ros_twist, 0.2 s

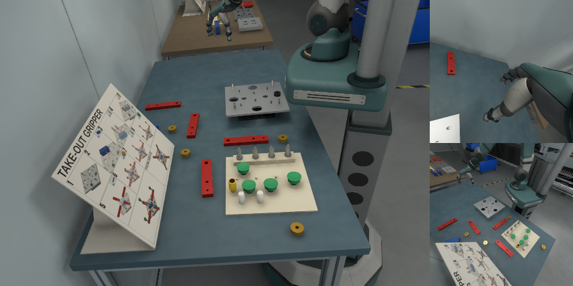R 462 -146 268, 6 -2 -100, 92 -38 6, 86, tips 15 -2 125, 21 97 126, 4 100 125. Base. Camera -3 969 642, 36 -72 -59, -92 -37 -11

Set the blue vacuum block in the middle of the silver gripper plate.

twist: {linear: {x: 0.153, y: 0.153, z: -0.081}, angular: {x: -0.10, y: -0.17, z: 0.40}}
gripper: {position: 0.081}
thumb: {thumb_x: 0.000, thumb_y: 0.000, thumb_z: 0.000}
index: {index_x: 0.000, index_y: 0.000, index_z: 0.000}
middle: {middle_x: 0.000, middle_y: -0.019, middle_z: 0.000}
cmd_vel: {linear: {x: 0.000, y: 0.000}, angular: {z: 0.00}}
